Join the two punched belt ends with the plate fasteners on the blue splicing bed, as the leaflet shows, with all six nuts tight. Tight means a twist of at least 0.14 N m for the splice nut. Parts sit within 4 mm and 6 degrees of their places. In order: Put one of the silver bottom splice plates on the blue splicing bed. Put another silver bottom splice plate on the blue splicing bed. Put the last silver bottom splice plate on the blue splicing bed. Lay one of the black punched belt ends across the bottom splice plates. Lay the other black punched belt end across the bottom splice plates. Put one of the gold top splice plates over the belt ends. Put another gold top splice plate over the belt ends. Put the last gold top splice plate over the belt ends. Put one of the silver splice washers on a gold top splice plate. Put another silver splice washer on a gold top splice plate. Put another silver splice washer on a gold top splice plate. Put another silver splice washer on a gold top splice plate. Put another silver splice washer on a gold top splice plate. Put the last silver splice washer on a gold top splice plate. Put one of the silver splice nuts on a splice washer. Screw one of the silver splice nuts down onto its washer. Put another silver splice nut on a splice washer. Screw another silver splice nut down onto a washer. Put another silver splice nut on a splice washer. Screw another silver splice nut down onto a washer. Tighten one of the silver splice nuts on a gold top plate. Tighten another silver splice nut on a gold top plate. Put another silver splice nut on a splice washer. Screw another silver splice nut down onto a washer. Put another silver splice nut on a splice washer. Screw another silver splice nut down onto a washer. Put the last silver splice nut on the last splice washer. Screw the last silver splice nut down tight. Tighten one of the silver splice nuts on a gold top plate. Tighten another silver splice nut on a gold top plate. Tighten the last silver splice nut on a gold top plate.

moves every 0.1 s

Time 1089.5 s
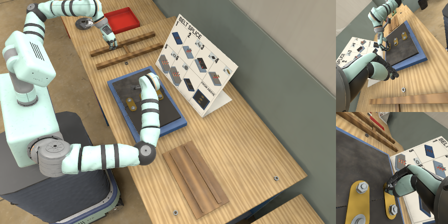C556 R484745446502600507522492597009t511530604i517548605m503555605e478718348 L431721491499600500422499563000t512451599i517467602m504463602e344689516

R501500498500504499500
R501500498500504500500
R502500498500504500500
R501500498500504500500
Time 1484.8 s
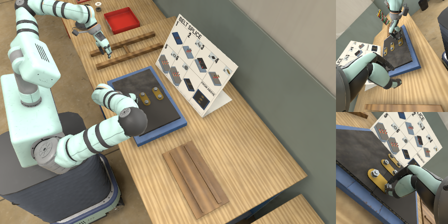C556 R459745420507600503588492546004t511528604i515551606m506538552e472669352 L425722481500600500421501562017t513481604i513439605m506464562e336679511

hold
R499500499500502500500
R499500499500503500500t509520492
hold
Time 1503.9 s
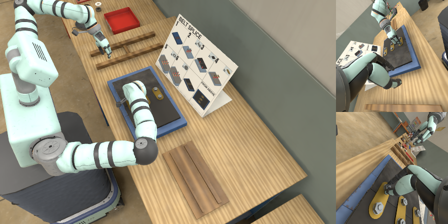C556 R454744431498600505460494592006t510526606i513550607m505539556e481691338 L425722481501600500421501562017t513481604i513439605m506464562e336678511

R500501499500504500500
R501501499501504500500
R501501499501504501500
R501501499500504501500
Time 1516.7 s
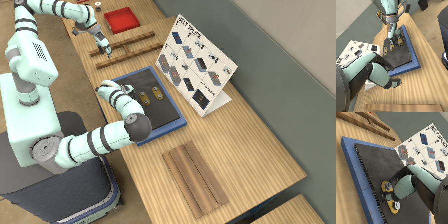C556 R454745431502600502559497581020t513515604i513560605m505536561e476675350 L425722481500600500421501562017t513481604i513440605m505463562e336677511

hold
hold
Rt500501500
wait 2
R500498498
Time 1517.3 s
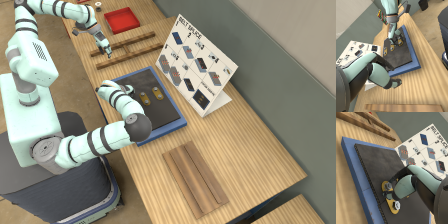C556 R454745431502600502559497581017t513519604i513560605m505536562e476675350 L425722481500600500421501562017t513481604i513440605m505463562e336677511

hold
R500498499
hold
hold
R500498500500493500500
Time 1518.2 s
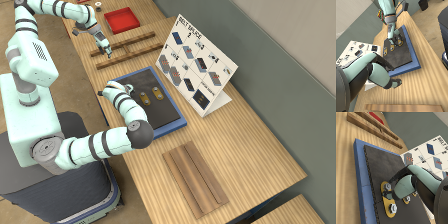C556 R454744431502600502538497592017t513519604i513559605m505536562e477678345 L425722481500600500421501562017t513481604i513440605m505463562e336677511

hold
hold
R500499499500500500500
hold
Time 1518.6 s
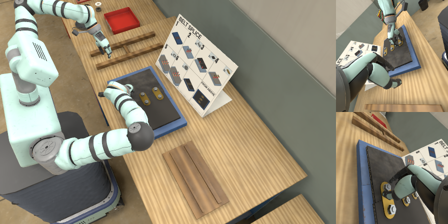C556 R454744431502600503535497593017t513519604i513559605m505536562e478679344 L425722481500600500421501562017t513481604i513440605m505463562e336677511

hold
R499499498
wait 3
R499499498
R499500498
hold
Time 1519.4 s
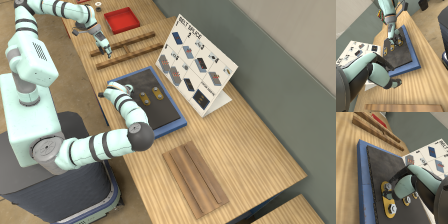C556 R454745431501600503536497593016t513519604i513560605m505536562e478679344 L425722481500600500421501562017t513481604i513439605m505464562e336677511

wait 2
Rt500505500i500496500
hold
R500499499500500500500i500496500
Rt500505500i500496500
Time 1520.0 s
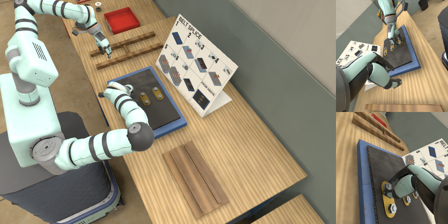C556 R454745431501600503536497593011t513523604i513556605m505536562e478679344 L425722481500600500421501562017t513481604i513439605m505464562e336677511

Rt500504500i500496500
Rt500504500i500496500
Rt500505500i500495500
Rt500505500i500495500
R499500499t500505500i500494500
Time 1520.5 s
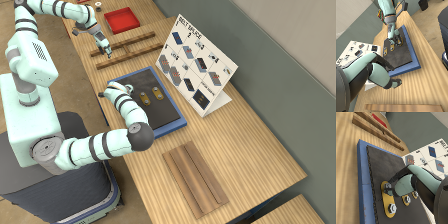C556 R454745431501600503536497593005t513527605i514554606m506536561e478679344 L425722481500600500421501562017t513481604i513439605m505464562e336677511

Rt500506499i500492499
Rt500507499i499496499
Rt500507499
Rt500506498i501492498
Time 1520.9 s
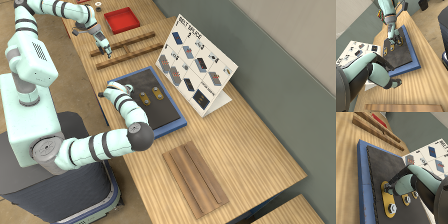C556 R454744431501600503536497593002t513530605i513551606m505537562e478679344 L425722481500600500421501562017t513481604i513439605m505464562e336677511

Rt501510496i502487496m500500498
Rt501514494i503483494m500500497
Rt501513495
R499499498500502500500t501513496m500500497
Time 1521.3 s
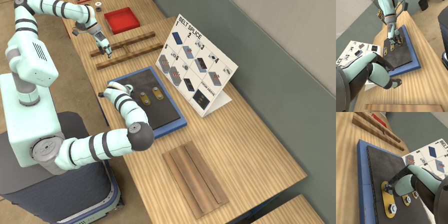C556 R454745431501600503536497593000t513531604i514549606m505537560e478679344 L425722481500600500421501562017t513481604i513439605m505464562e336677511

R499499498500503500500m500500497
R499499498500504500500
R499499499500504500500m500500497
R499500499500503500500
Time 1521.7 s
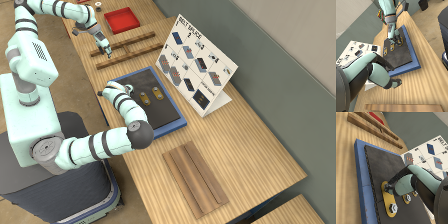C556 R454745431501600502541497591000t512531604i514549606m505537557e477678346 L425722481500600500421501562017t513481604i513440605m505463562e336677511

R500499498500503500500m500500498
R500499498500504500500m500500498
R499500499500504500500m500500498
R499500498500503500500m500500498
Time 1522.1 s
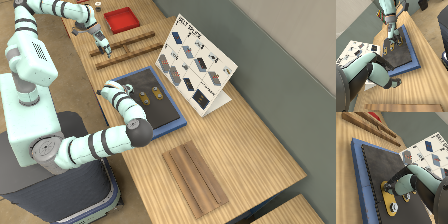C556 R454745431501600502546498589000t512531604i514549606m506537554e477678347 L425722481501600500421501562017t513481604i513440605m505463562e336677511

R500500498501503500500
R500500498500503500500m500501498
R500500498500504500500
R499500498500504500500
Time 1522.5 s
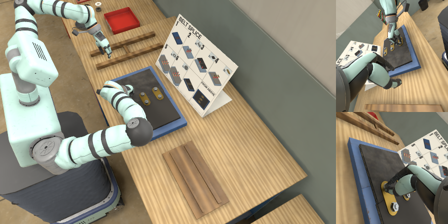C556 R454745431502600502551497586000t512531604i514549606m506538553e477677348 L425722481500600500421501562017t513481604i513439605m505464562e336677511

R499500499500503500500
R500500499500503500500
R500500499500504500500
R499500498500504500500
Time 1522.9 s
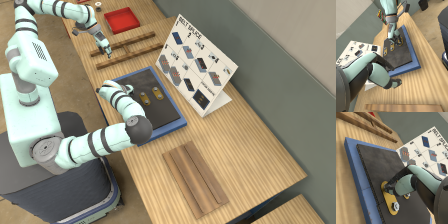C556 R454745431502600502556497583000t511531604i514549606m506538552e476676349 L425722481500600500421501562017t513481604i513439605m505464562e336677511

R499500498500503500500
R500500498500503500500
R500500498500503500500
hold
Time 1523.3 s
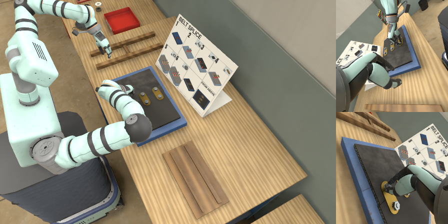C556 R454745431502600502559497581000t511531604i514549606m506538552e476676350 L425722481500600500421501562017t513481604i513440605m505464562e336677511

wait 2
Rt502507498i501492497m500499501
Rt501501500i500499500
Rt501499500i500501500m500499502
Rt501498500i500501500m500500501
Rt501498499i499501499m500500501
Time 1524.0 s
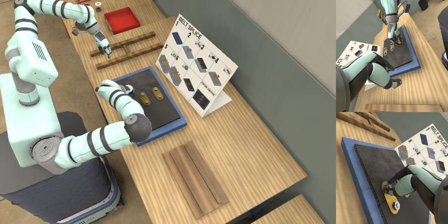C556 R454745431502600502559497581004t510528605i514552606m506538555e476676350 L425722481501600500421501562017t513481604i513439605m505464562e336677511

Rt501497500i499502499m500500501
Rt502492500i499507499m500499504
Rt502492500m499499504
Rt502490500m499499504
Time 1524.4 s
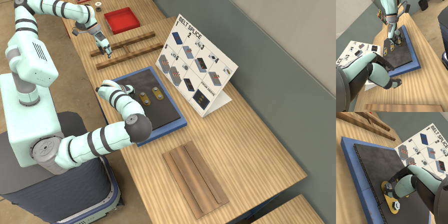C556 R454745431502600502559498581011t512524604i514557605m506537558e476676350 L425722481500600500421501562017t513481604i513439605m506464562e336677511

Rt502491500i499503500m499499504
Rt502493500i499501500
Rm500500502
Rt500501500
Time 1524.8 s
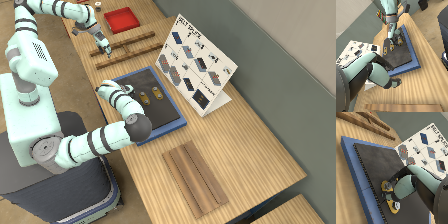C556 R454745431501600502559498581020t514516604i513560605m505536562e476676350 L425722481500600500421501562017t513481604i513439605m505464562e336677511

Rt499503501
hold
hold
Rt500502500
hold
hold
Rt499501499
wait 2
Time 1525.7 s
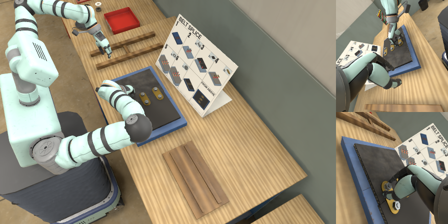C556 R454745431502600502559498581017t513519604i513560605m505537562e476676350 L425722481500600500421501562017t513481604i513439605m505464562e336677511

R499498499
hold
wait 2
R500498499500492500500
R500498500500483500500
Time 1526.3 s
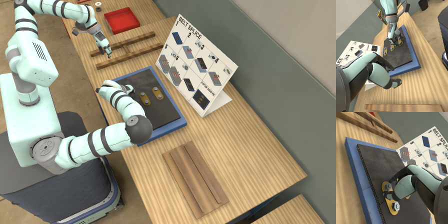C556 R454745431501600502552498586017t512519604i513560605m505537562e476676349 L425722481501600500421501562017t513481604i513440605m505464562e336677511

R500498499501480500500
R500498498501481500500e503506486
R500498499500489500500
R499499499500496500500
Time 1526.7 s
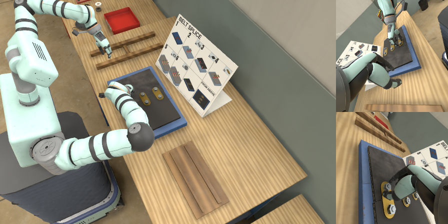C556 R454745431501600502532497595017t512519604i513560605m505537562e478678344 L425722481501600500421501562017t513481604i513440605m505464562e336677511

hold
hold
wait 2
R500499498
hold
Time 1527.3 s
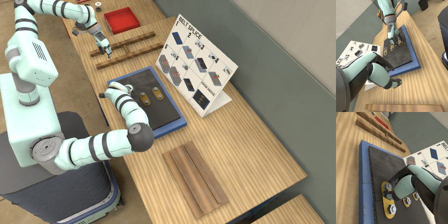C556 R454745431501600503531497595017t512519604i513560605m505537562e478679343 L425722481500600500421501562017t513481604i513440605m505464562e336677511

R500499499
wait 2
Rt501501501i500497500
Rt501504501i500495500
Rt500504500
Rt500506500i499495500
